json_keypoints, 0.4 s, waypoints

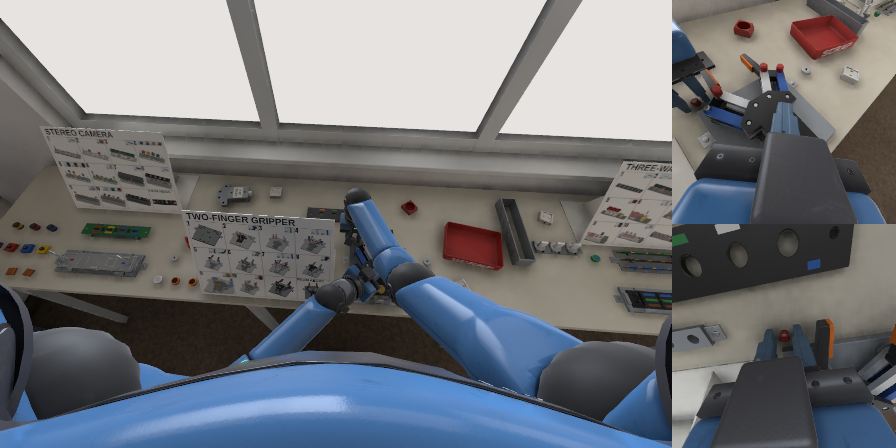R 564 -48 16, 0 0 -100, -5 -100 0, 26. L 409 -126 91, 54 -67 -51, -77 -63 0, 0. Base. Camera 96 2 886, 52 1 -86, 2 -100 0
{"right": {"points": [564.7, -48.2, 136.4, 565.3, -24.7, 16.5, 563.1, -70.5, 16.3]}, "left": {"points": [343.4, -46.7, 152.7, 401.0, -132.8, 91.4, 416.4, -120.1, 91.3]}, "base": [0.0, 0.0, 0.000]}

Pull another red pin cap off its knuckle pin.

{"right": {"points": [565.2, -48.5, 187.0, 565.6, -24.8, 67.1, 564.6, -70.7, 66.9]}, "left": {"points": [344.4, -46.8, 146.0, 401.0, -131.9, 82.4, 416.6, -119.2, 82.3]}, "base": [0.1, 0.1, 0.000]}
